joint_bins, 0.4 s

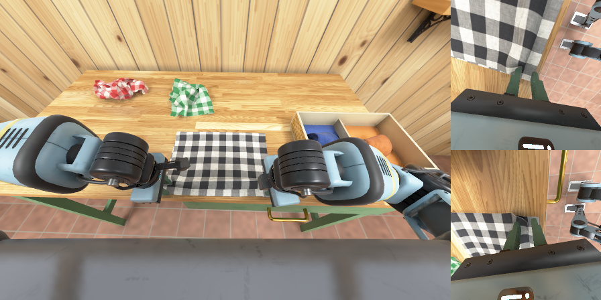R joints 85 34 -68 138 -123 111 172, 368 -124 822, 21 0 -98, -97 -13 -21, 23. L joints 114 49 -97 139 -109 86 2, 367 176 820, 14 0 -99, -99 -1 -14, 22. Torso joints 354. Base. Head 0 55. Camera 204 0 1244, 57 0 -82, 0 -100 0

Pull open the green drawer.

137 127 132 130 143 132 122 55 134 129 134 134 138 133 131 55 128 128 128 128 128 128
